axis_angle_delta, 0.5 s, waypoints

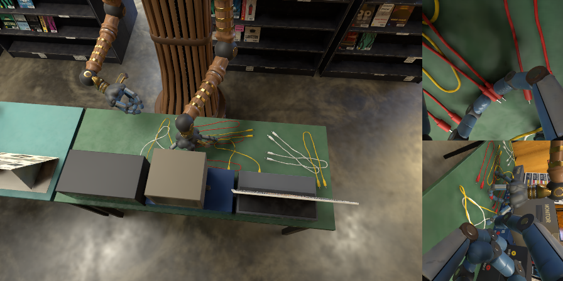R 462 -129 952, 30 87 -40, 87 -8 49, 0, tips 0 17 152, 17 0 179, 0 -24 111, -17 0 179. L 593 146 802, 0 1 -100, 92 39 0, 14, tips 0 16 162, 140 0 163, 0 -18 162, -137 0 165. Base. Camera 1104 346 2061, -41 -7 -91, -11 99 -3

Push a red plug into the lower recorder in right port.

right position: 0.0 0.0 0.0; thumb: 0.0 0.2 0.1; index: 0.0 0.0 0.0; middle: 0.0 -0.1 0.2; ring: 0.0 0.0 0.0
left position: 0.0 0.0 0.2; rotation: -0.93 0.08 -0.35 0.2; gripper: 0.1; thumb: 0.0 -0.7 -0.5; index: -0.9 0.0 0.7; middle: 0.0 1.3 -0.9; ring: 0.8 0.0 0.6
